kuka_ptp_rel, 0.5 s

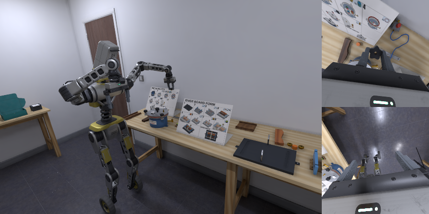R joints 111 31 -80 70 -79 115 -137, 499 -199 437, 0 0 -100, 0 -100 0, 110. L joints 36 122 -47 98 -79 80 -91, 233 627 306, -6 23 -97, 97 23 0, 33. Torso joints 467. Base. Camera 1249 -713 699, -62 71 -33, 77 64 -9

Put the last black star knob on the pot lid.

R: PTP_REL {A1 -0.03, A2 -0.07, A3 -0.03, A4 -0.17, A5 -0.05, A6 -0.02, A7 -0.12}
L: PTP_REL {A1 -0.10, A2 -0.09, A3 0.12, A4 -0.06, A5 -0.04, A6 0.06, A7 0.05}
L: GRIP(22.9)
SET_base({forward -23.3, left 0.0, turn_left -0.06})
